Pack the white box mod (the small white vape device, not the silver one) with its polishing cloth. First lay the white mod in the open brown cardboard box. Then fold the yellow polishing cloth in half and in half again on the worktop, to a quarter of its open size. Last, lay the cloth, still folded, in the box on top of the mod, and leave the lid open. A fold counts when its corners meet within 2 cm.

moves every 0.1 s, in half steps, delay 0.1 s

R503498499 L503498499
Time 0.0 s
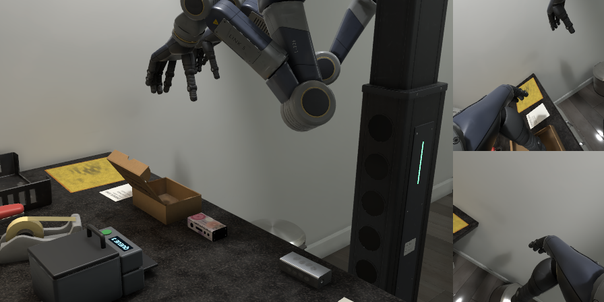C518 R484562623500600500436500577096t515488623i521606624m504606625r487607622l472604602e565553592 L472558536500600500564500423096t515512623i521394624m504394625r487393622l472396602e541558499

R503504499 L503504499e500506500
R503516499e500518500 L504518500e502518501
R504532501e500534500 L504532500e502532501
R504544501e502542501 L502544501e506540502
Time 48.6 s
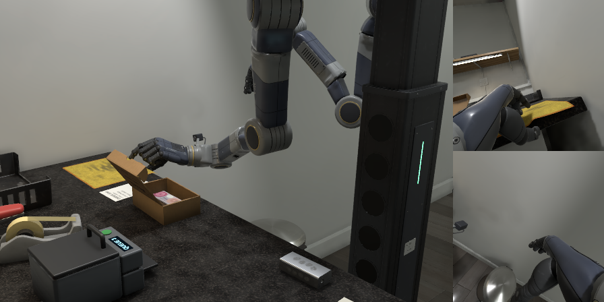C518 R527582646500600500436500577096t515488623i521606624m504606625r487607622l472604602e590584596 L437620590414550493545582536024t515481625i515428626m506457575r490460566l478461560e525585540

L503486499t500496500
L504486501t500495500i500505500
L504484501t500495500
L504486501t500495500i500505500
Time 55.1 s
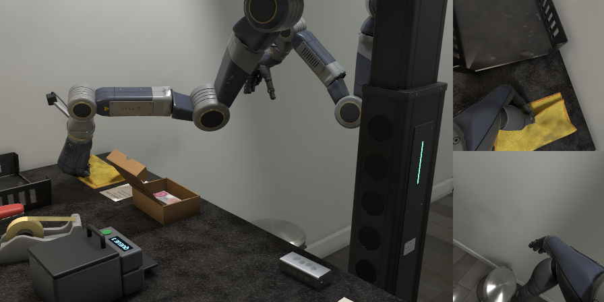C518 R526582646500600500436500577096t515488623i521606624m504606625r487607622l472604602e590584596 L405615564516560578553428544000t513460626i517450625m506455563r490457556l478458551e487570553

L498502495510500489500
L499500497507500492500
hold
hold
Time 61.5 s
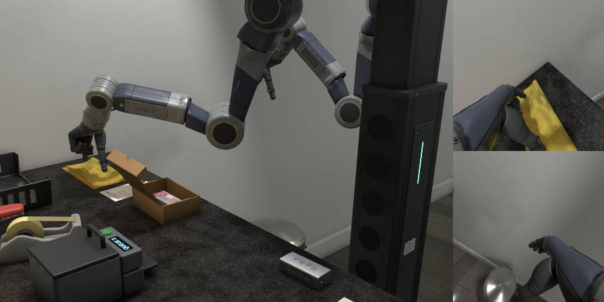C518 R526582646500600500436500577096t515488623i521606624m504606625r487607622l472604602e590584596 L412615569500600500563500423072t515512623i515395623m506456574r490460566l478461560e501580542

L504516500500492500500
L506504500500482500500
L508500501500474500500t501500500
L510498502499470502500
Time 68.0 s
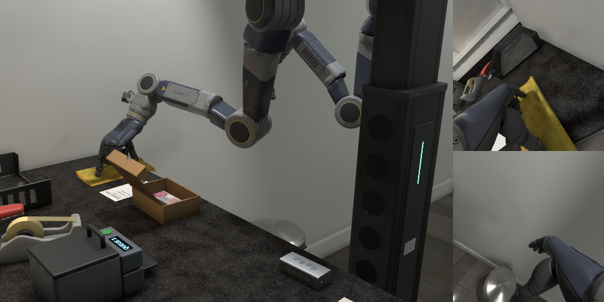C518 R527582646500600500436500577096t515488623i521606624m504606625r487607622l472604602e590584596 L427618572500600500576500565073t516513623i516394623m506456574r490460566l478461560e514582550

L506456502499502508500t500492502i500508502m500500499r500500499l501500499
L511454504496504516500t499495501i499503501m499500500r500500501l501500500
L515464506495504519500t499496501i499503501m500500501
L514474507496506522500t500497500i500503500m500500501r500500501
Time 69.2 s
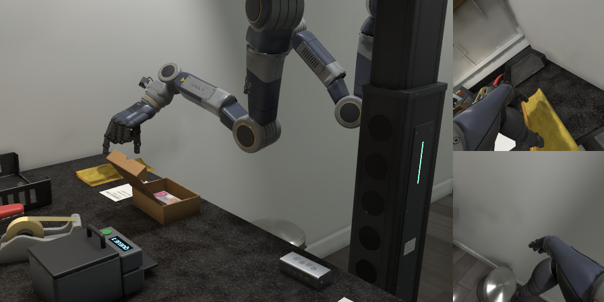C518 R527582646500600500436500577096t515488623i521606624m504606625r487607622l472604602e590584596 L429605575479598496577519561053t515501626i515409627m506456573r490460565l479461558e519584544

L508500503500500504500t500506499i500493499
L516500508498502512500t500503499i500498499m500500502r500500502l500500501
L524500515494506521500t500501499i500500499m500500501r500500501l500500501
L531500520492508527500t500499499i500501499
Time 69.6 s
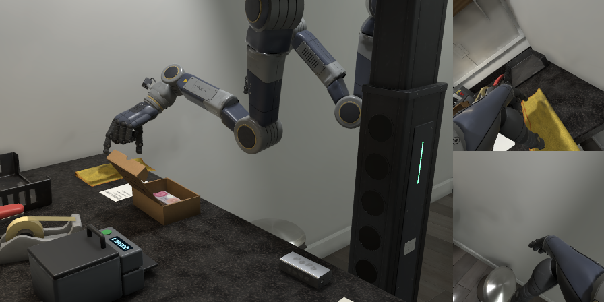C518 R527582646500600500436500577096t515488623i521606624m504606625r487607622l472604602e590584596 L431606575475597495577523560057t515503625i515406626m506456574r490460566l479461559e520584542

L535502521493508531500t500499499i500502499
L537504522494508534500t500497500
L538506525492508533500t500496500i500504500
L538508525492508533500t500496500
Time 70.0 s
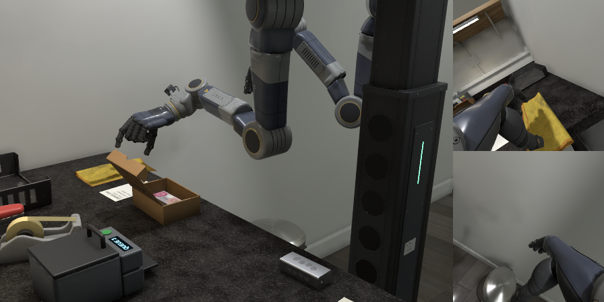C518 R527582646500600500436500577096t515488623i521606624m504606625r487607622l472604602e590584596 L437606580453588492572544554052t515500625i515410625m506456574r490460566l479461560e524586534

L537510522492508533500t500496500i500505500
L534516519492508533500t500496500
L529528515492508533500t500496500i500505500
L522544510492508533500t500496500
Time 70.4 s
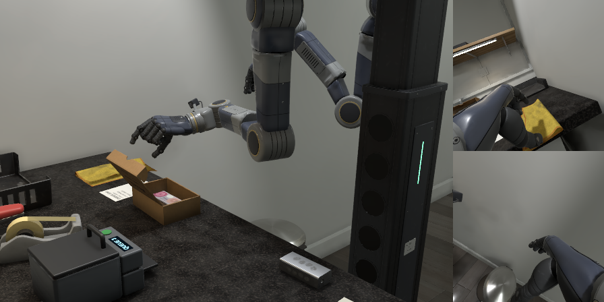C518 R527582646500600500436500577096t515488623i521606624m504606625r487607622l472604602e590584596 L445608586429570491560567545044t515495625i515415625m506456574r490460566l479461560e526586530

L515550506493508530500t500496500i500505500
L511548504495508526500t500497500
L503536497497506518500t500491500i500505500
L492520488498504510500t500496500i500505500r500500499l500500499
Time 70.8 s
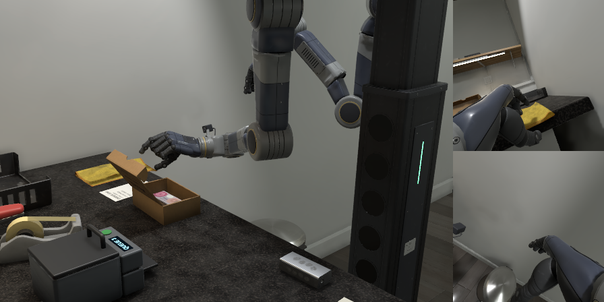C518 R527582646500600500436500577096t515488623i521606624m504606625r487607622l472604602e590584596 L447618587415552492546581538037t515490625i515420625m506456574r490460566l479461560e525586532

L483510483t500499500i500503500
L482504480t500497500i500503500
L487498484i500504500
L492492493t500495500i500504500r500500501
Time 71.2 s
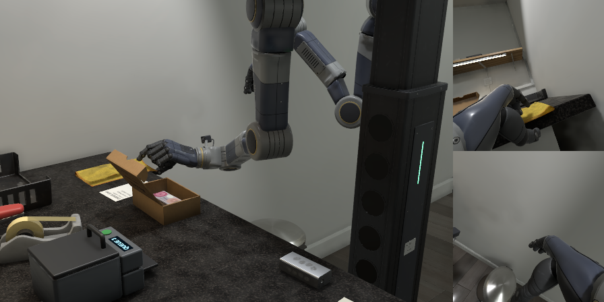C518 R527582646500600500436500577096t515488623i521606624m504606625r487607622l472604602e590584596 L443620584413550493544582537029t515485625i515425625m506456574r490460565l478461559e525586531

L499486497t500495500i500504500
L503486499t500495500i500504500
L504486501t500495500i500504500
L504486501t500495500i500504500
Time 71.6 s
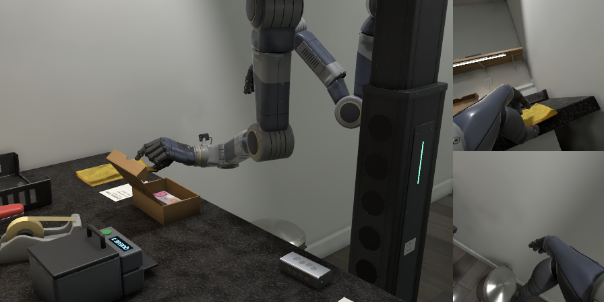C518 R527582646500600500436500577096t515488623i521606624m504606625r487607622l472604602e590584596 L443618584414550493544582537021t515479625i515430625m506456574r490460566l478461559e525586530

L504492501t500495500i500504500
L504498501t500495500i500504500
L504502501t500495500i500504500
L504504501t500495500i500504500
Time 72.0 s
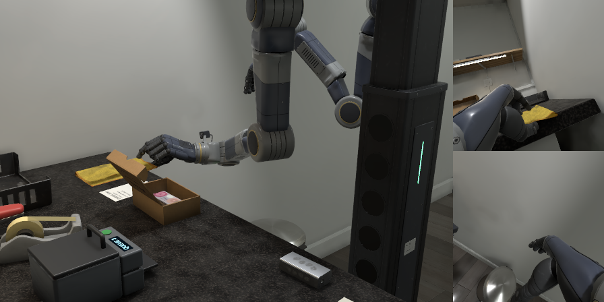C518 R527582646500600500436500577096t515488623i521606624m504606625r487607622l472604602e590584596 L443617584414550493544582537013t515473625i516435625m506456574r490460566l478461559e525586530

L504504501t500495500i500504500
L504504501t500495500i500505500
L504504501t499495500i500505500
L506506502t499495500i500505500
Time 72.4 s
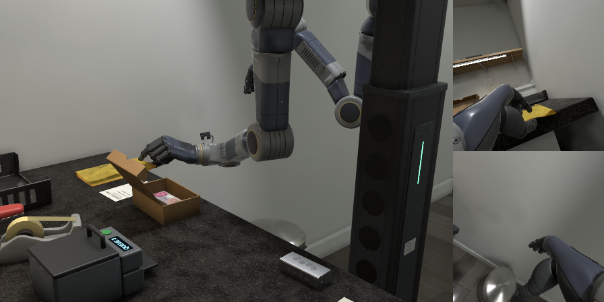C518 R527582646500600500436500577096t515488623i521606624m504606625r487607622l472604602e590584596 L444618585414550493544582537004t516467625i516440626m506456574r490460566l478461559e525586531

Lt500494500i501505500
Lt500494500i501505500
L503500499t500494500i501505500
Lt500493499i500505499
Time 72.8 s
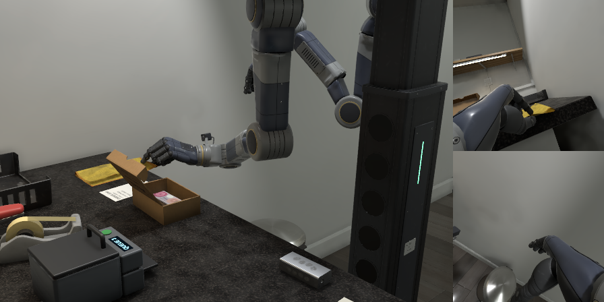C518 R527582646500600500436500577096t515488623i521606624m504606625r487607622l472604602e590584596 L444619585414550493544582537000t515461625i517446626m506456574r490460566l478461559e525586531

Lt500493499i501507498
Li500504499
Lt501491497i502510497m500500499r500500499
Lt502484493i503518493m500500497r500500497l501500497
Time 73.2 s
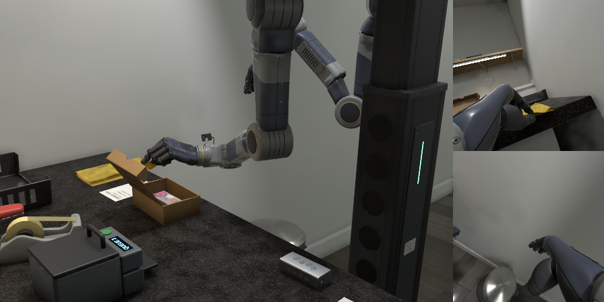C518 R527582646500600500436500577096t515488623i521606624m504606625r487607622l472604602e590584596 L445619585414550493544582537000t515459626i516445626m506456574r490460566l478461559e525586531

L499500497t502479491i504522491
Lm500500497r500500497
L500498500i504520492m500500497r500500497l501500498
Lm500500497r500500497l501499498
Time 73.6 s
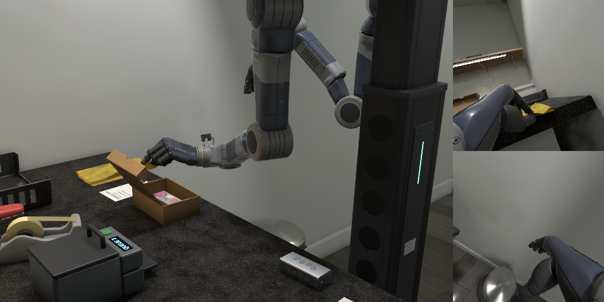C518 R527582646500600500436500577096t515488623i521606624m504606625r487607622l472604602e590584596 L444619585414550493544582537000t515460625i516447626m506456570r490460563l479461556e525586531

Lm500500497r500500497l500500498
Lm500500497r500500497l500500498
Lm500500497l500500498
L501498498503500499500m500500497r500499498l500499498
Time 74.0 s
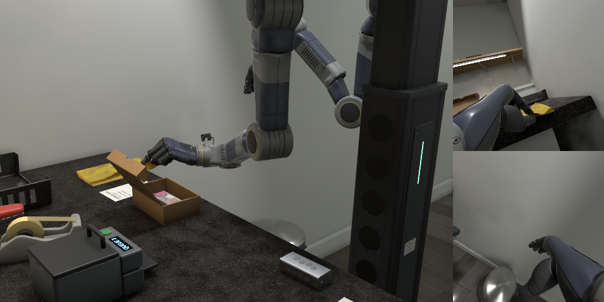C518 R527582646500600500436500577096t515488623i521606624m504606625r487607622l472604602e590584596 L444619585414550493544582537000t515461625i516448626m506456566r491460559l479461553e525586531

L501496498507500494500m500500497
L500492496512500485500m500499498r499499498l500499499
L496488492517500478500r499499499l500499499
L496488494522500474500
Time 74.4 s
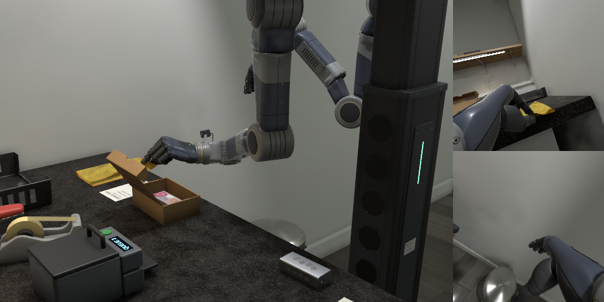C518 R527582646500600500436500577096t515488623i521606624m504606625r487607622l472604602e590584596 L444618585417555495549577541000t515461625i516448626m506456563r490459557l479459552e526586529

L496486494523500472500r500498499
L496486494523500472500
L496488494523500472500
L494486493523500472500
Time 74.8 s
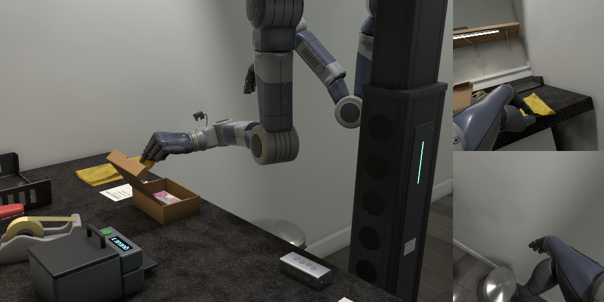C518 R527582646500600500436500577096t515488623i521606624m504606625r487607622l472604602e590584596 L443616584430571506563557553000t515461625i516448626m506455563r490457556l478459551e527586524

L494486493523500472500
L494488493522500474500
L494488493522500474500
L495490492523500472500
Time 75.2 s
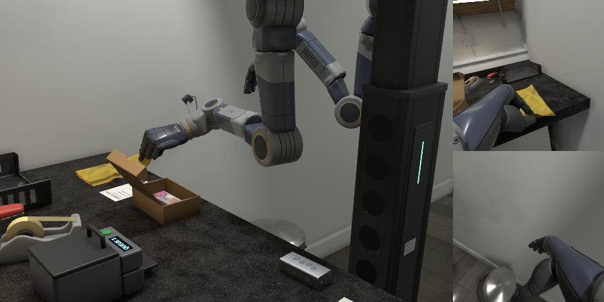C518 R527582646500600500436500577096t515488623i521606624m504606625r487607622l472604602e590584596 L442614583446582520572533561000t514461625i517448626m506455563r490457556l478459551e529586521

L495490492523500472500
L491490490523500472500
L486492486523500472500
L481494482523500472500
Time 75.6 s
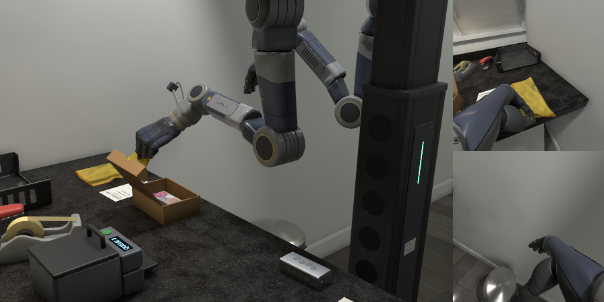C518 R527582646500600500436500577096t515488623i521606624m504606625r487607622l472604602e590584596 L441612582467587537577502564000t514461625i517449626m506455563r490457556l478459551e530586523

L478496479524500470500
L476496478526500471500
L476496478523500472500
L474496478523500472500
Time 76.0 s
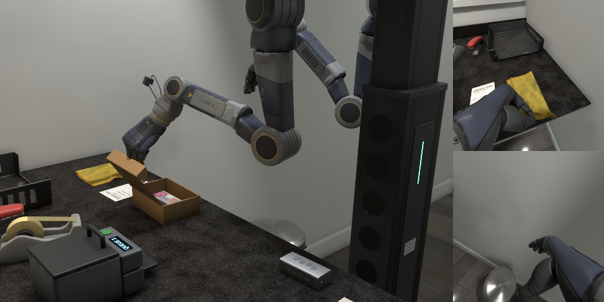C518 R527582646500600500436500577096t515488623i521606624m504606625r487607622l472604602e590584596 L437612579484584552574476563000t514461625i517449626m506455563r490457556l478459551e528586527

L462498469522500474500
L451500459519500477500
L442502449515500482500
L435502444510500489500e435482548
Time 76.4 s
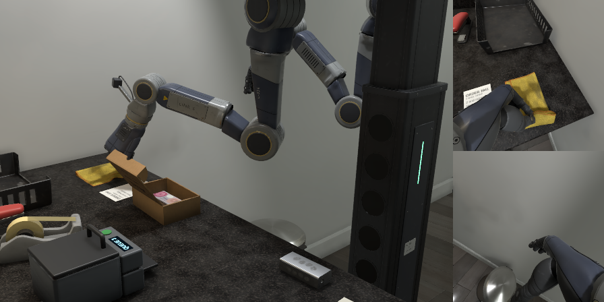C518 R527582646500600500436500577096t515488623i521606624m504606625r487607622l472604602e590584596 L429611572500576565567452557000t514461625i517449625m506455563r490457556l478459551e520585537

L434502443507500494500
L440504450505500493500
L453506459506500489500
L468506471509498488500
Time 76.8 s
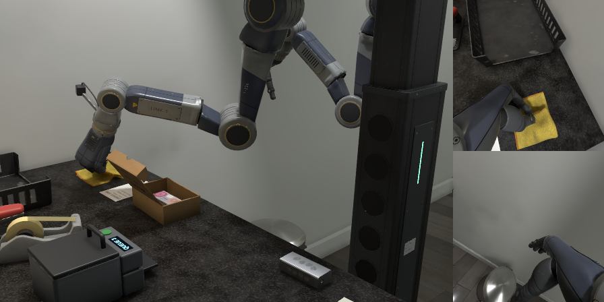C518 R527582646500600500436500577096t515488623i521606624m504606625r487607622l472604602e590584596 L414612561506571570563443552000t514461625i517449625m506455563r490457556l478459551e505581545

L483506483512498485500
L491508490514500484500
L494508493514500484500
L496508494513500483500
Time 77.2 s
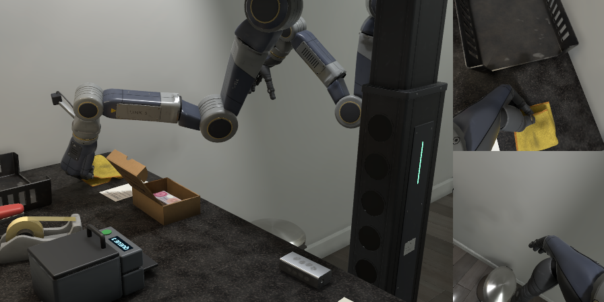C518 R527582646500600500436500577096t515488623i521606624m504606625r487607622l472604602e590584596 L409614556514562577555430546000t514461625i517449625m506455563r490457556l478459551e492575546

L496508494512500485500
L498506495509500488500
L501500498504500495500
hold
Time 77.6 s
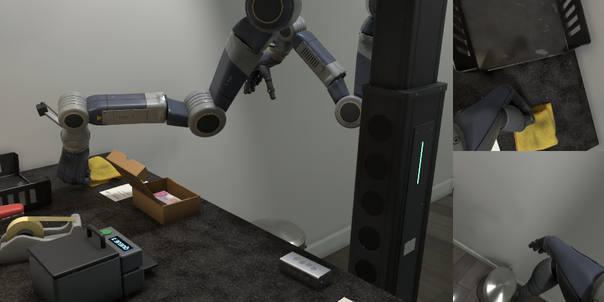C518 R526582646500600500436500577096t515488623i521606624m504606625r487607622l472604602e590584596 L408616555520553582547421540000t514461625i517449625m506455563r490457556l478459551e486572545

hold
hold
hold
hold
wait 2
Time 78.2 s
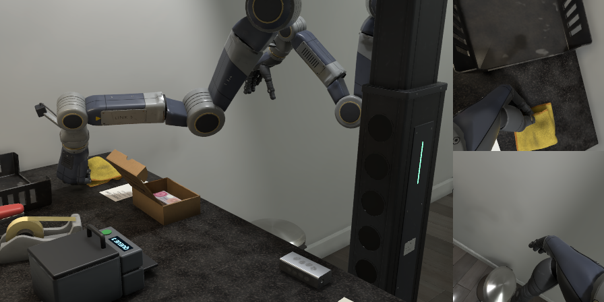C518 R526582646500600500436500577096t515488623i521606624m504606625r487607622l472604602e590584596 L408616556520554582547421540000t514461625i517449625m506455563r490457556l478459551e486572545

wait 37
L502496501l500499500
L504494501t503481493i503515494m500500501r500500501l500500501
L506492502t502494497i501503498m500501505r500501502l500500503
L508490503t501498499i499498500m500500506r500502506l500501505
L506488496t500509499i496489500m500501508l501502507
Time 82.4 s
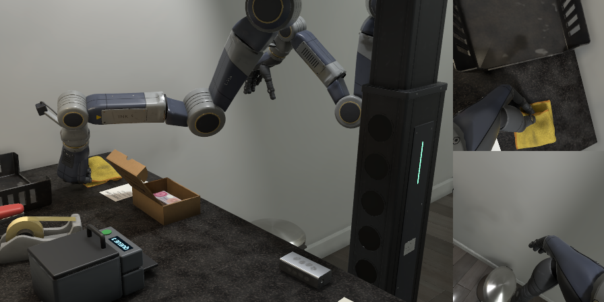C518 R526582646500600500436500577096t515488623i521606624m504606625r487607622l472604602e590584596 L409614556520554582547421540000t514460625i518448626m506456567r490459559l478459554e487573545

L500486487t501504500i497494500m500500506
L495480473t501511499i497488499m500500505r500500502
L495474466496500500500t500503500i499496500m500500502r500500502
L505472476483504505500t500510500i499490500r500500502
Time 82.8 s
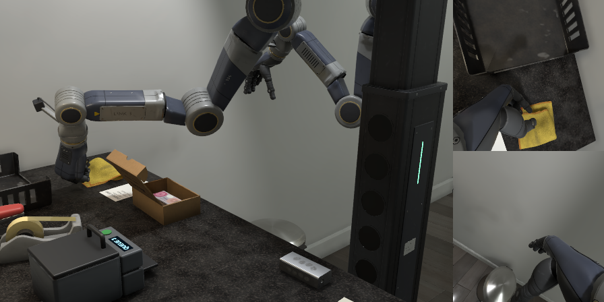C518 R526582646500600500436500577096t515488623i521606624m504606625r487607622l472604602e590584596 L408611552520554582547422540006t515468624i515438625m506456574r490459563l479461559e486572545

L512472492474508507500t500504500i500496500r500500502
L516474504469508510500t500506500i500495500
L518478509467508509500r500500501
L520478510467508509500i500497500
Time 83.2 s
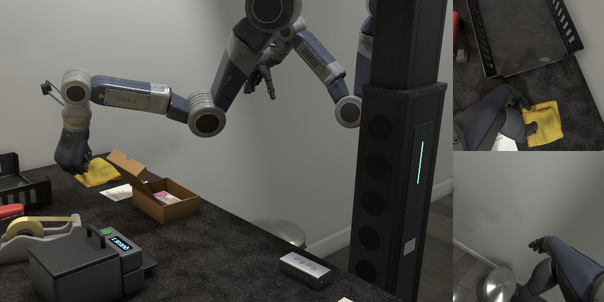C518 R527582646500600500436500577096t515488623i521606624m504606625r487607622l472604602e590584596 L411606550520573565555436554017t515475624i515431625m506456574r490459565l479461559e489574546

L518480509467508509500t500502500
L518480509465508508500
L520480510465508508500
L520478510467510509500
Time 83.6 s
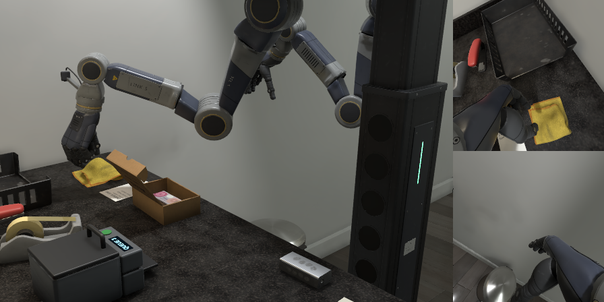C518 R526582646500600500436500577096t515488623i521606624m504606625r487607622l472604602e590584596 L414602551518589542562457565019t515477624i515429625m506456574r490459565l479461559e494576547

L518480509467508509500
L518482509469508508500
L516484508474508507500
L513490505479504505500
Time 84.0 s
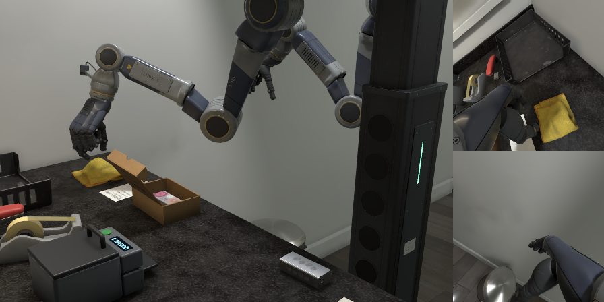C518 R527582646500600500436500577096t515488623i521606624m504606625r487607622l472604602e590584596 L417599552514597521568475569019t515477624i515429625m506456574r490459565l479461559e497577547

L509492503486502503500
L504494501493502502500
hold
hold
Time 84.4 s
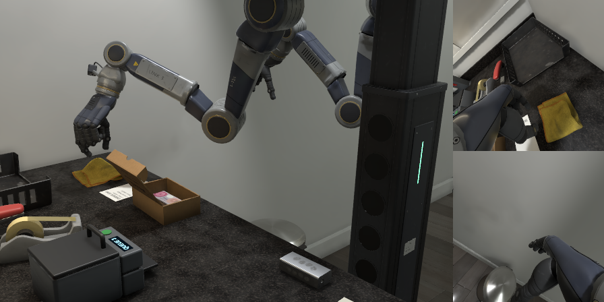C518 R527582646500600500436500577096t515488623i521606624m504606625r487607622l472604602e590584596 L418598552512599512570483569019t515477624i515429625m506456574r490459565l479461559e499578547

L502500501501508503500t500502500i499498500
L500500500501516503500t500503500i499497500
L497502501499524504500i500497500
L496502500499530504500t500504500i500496500
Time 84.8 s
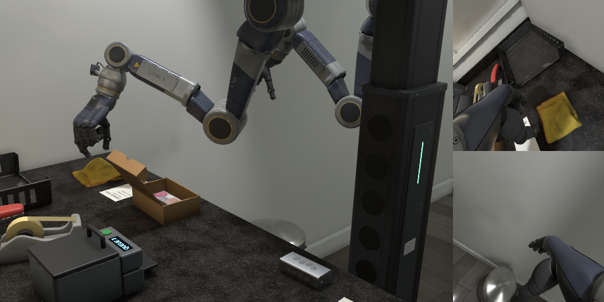C518 R527582646500600500436500577096t515488623i521606624m504606625r487607622l472604602e590584596 L418598553512599510578484561023t515479624i515427625m506456574r490459565l479461559e500579546

L494502500500534504500
L493502502502536507500t500504500i500497500
L495504502500538506500i500498500
L496502500500538506500t500504500i500497500
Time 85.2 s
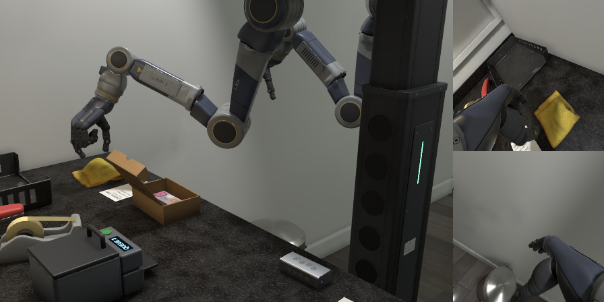C518 R527582646500600500436500577096t515488623i521606624m504606625r487607622l472604602e590584596 L416599553511599508590487541028t514483624i515423625m506456574r490459565l479461559e502580544

L496502500500536506500i500497500
L493502502500536506500t500503500i500496500
L493502502500536504500t501502500
L495502502500536504500t501503500i500497500
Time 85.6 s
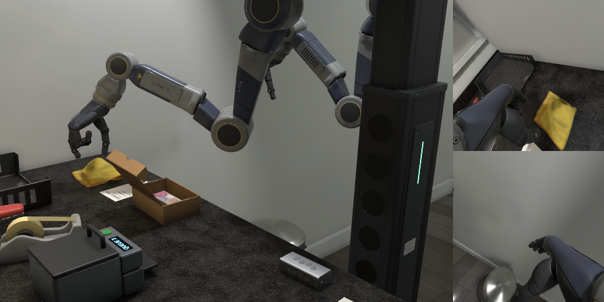C518 R527582646500600500436500577096t515488623i521606624m504606625r487607622l472604602e590584596 L414600553509600504599491513034t514487624i515419625m506456574r490459565l479461559e504581541

L496502500500536506500t500503500
L496502500502536507500t500504500i500497500
L493502502502536507500i500497500
L494504500500536504500t500503500i500497500
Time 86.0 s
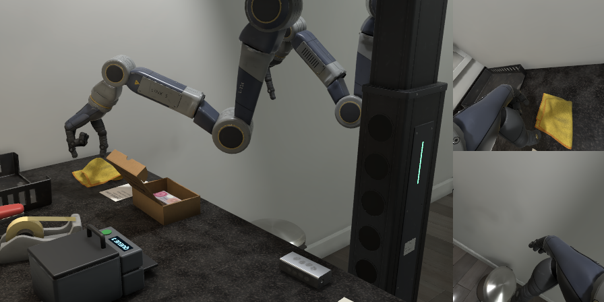C518 R527582646500600500436500577096t515488623i521606624m504606625r487607622l472604602e590584596 L412601554505600503599495485039t515490624i515416625m506456574r490459565l479461559e504582539

L496504500500536504500t500503500i500497500
L496502500500536506500t500504500i500497500
L495500502500536506500i500497500
L495502502500536506500t500504500i500496500
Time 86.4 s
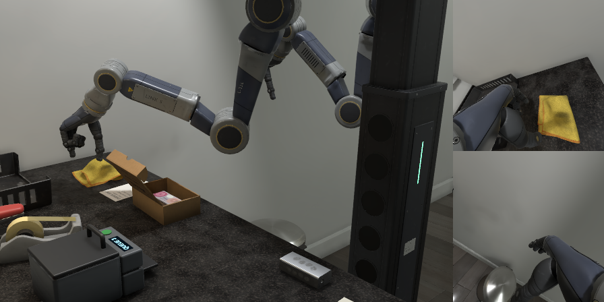C518 R526582646500600500436500577096t515488623i521606624m504606625r487607622l472604602e590584596 L410602554502600501589499455046t515495624i515412625m506456574r490459565l479461559e502581537

L494506500500538506500
L496510500500538504500t500503500i500497500
L495516502503536503500t500502500
L495524502503536503500t500503500i500497500
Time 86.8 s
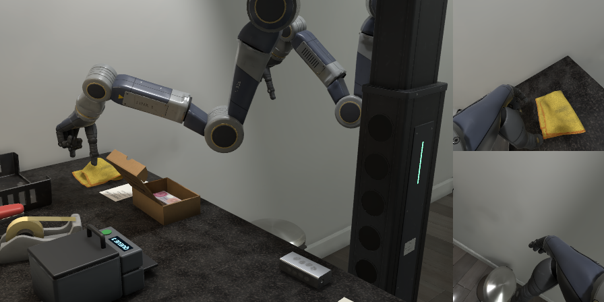C518 R526582646500600500436500577096t515488623i521606624m504606625r487607622l472604602e590584596 L409604554499600502575502434051t515498624i515408625m506456574r490459565l479461559e499580536

L497526503502534505500i500498500
L497524501503528503500
L498518499504522501500
L500512500501516503500
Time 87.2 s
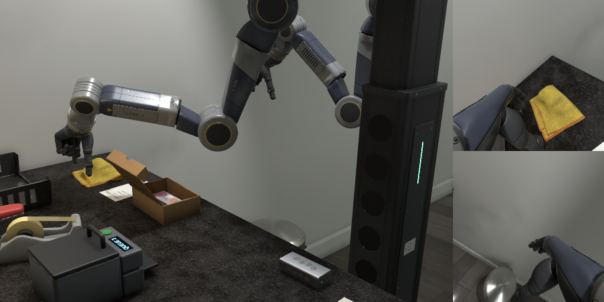C518 R526582646500600500436500577096t515488623i521606624m504606625r487607622l472604602e590584596 L407610555497600504557505418054t515500624i515406625m506456574r490459565l479461559e495579535

hold
hold
L502498501
hold
hold
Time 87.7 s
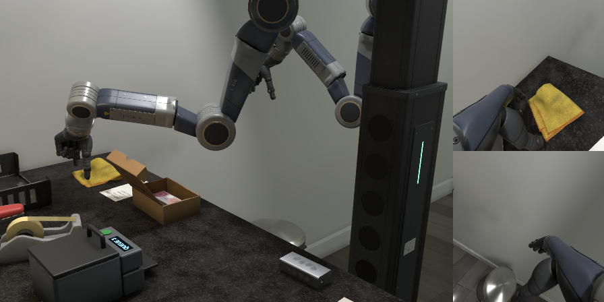C518 R527582646500600500436500577096t515488623i521606624m504606625r487607622l472604602e590584596 L407612555497600505553506415054t515500624i515406625m506456574r490459565l479461559e494578534

hold
L499508502500496500500
L499518504498494499500
L499518504
L499514502500498500500
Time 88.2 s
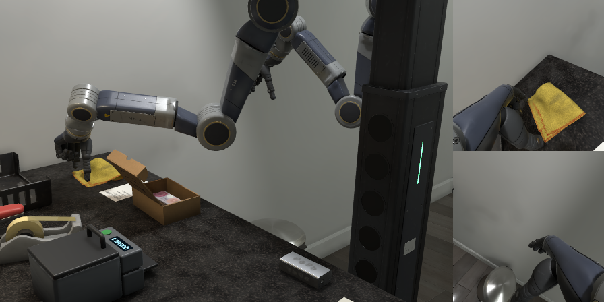C518 R526582646500600500436500577096t515488623i521606624m504606625r487607622l472604602e590584596 L406614555497600504555505417054t515500624i515406625m506456574r490459565l479461559e494578535

L502512501
L503510499
hold
L503500499t500499500
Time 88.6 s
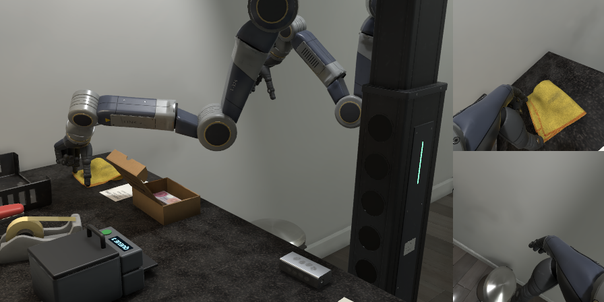C518 R526582646500600500436500577096t515488623i521606624m504606625r487607622l472604602e590584596 L406617556497600504555505417054t515500624i515406625m506456574r490459565l479461559e494579535

Lt500494501i500505501m500500499
L505498498t500497500i500503500m500500501
L506498496t500497500m499500500
Lt501491500i501508500m500500498r500500498l500500499
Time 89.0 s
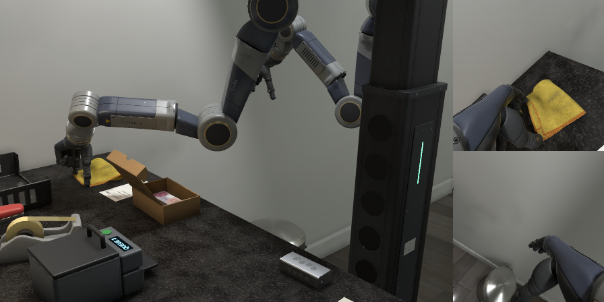C518 R526582646500600500436500577096t515488623i521606624m504606625r487607622l472604602e590584596 L406617555497600504555505417048t515496625i515410626m506456574r490459565l479461559e495579534

L503498497t501483500i501516500m500500497r500500497l500500497
L504498495t501482499i501517499m501500497
Lt499507499i499493499m500500502r500500502l500500502
Lt499515500i499487500r500500502l500500502
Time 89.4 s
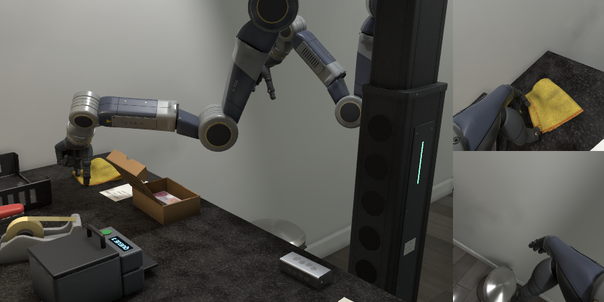C518 R526582646500600500436500577096t515488623i521606624m504606625r487607622l472604602e590584596 L407617554497600504555505417024t516480624i516426625m506456571r490459563l479461557e495579534

L502496501t499513500r500500502
Lt500505500r500500501l500500501
Lt500498500i500501500
L503496499t500488500i500510500
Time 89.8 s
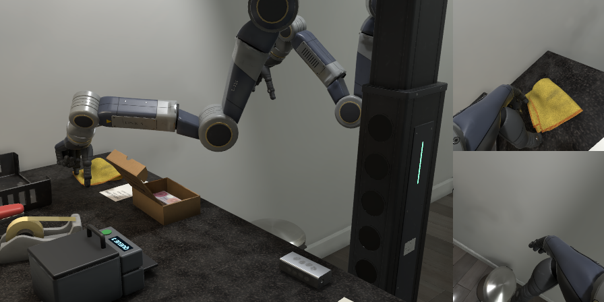C518 R526582646500600500436500577096t515488623i521606624m504606625r487607622l472604602e590584596 L407617555497600504555505417046t515495624i515412626m506456574r490460565l478461559e495579534

L503490499i500511500
L503482499t500490500i500511500
L502474501t500498500i500503500
L502474501t500503500i500502500
